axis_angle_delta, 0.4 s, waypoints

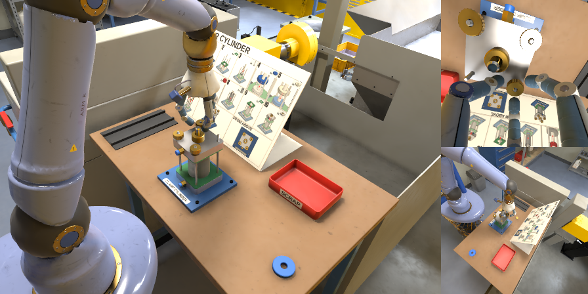R 472 91 167, 0 0 -100, 35 93 0, 36, tips 0 -26 147, 22 13 146, -23 13 147. Base. Camera 1 -407 646, 57 52 -64, 69 -72 3

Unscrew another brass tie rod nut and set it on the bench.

position: 0.0 0.0 0.0; gripper: 2.6; thumb: 0.0 0.5 0.0; index: -0.4 -0.2 0.0; middle: 0.5 -0.2 0.0
base: 0.0 0.0 0.0
